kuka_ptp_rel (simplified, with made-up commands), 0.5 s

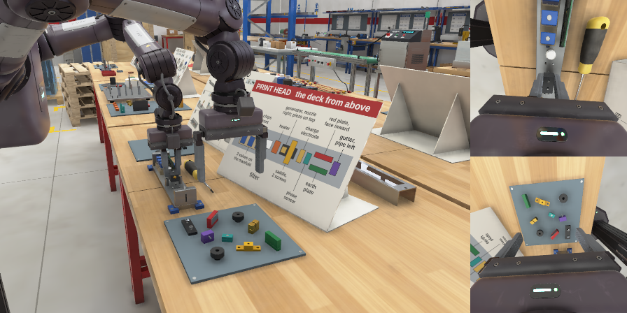R joints 140 55 -142 100 -77 24 35, 474 -365 1057, 0 0 -100, -100 0 0, 110. L joints 106 2 -112 94 -67 14 92, 423 -49 945, 0 0 -100, 100 0 0, 21. Torso joints 754. Base. Camera 230 -995 1329, 35 87 -34, 93 -37 0

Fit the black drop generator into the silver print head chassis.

L: PTP_REL {A1 -0.97, A2 -0.20, A3 -0.61, A4 -0.30, A5 0.56, A6 -0.90, A7 -0.11}
L: GRIP(0.0)
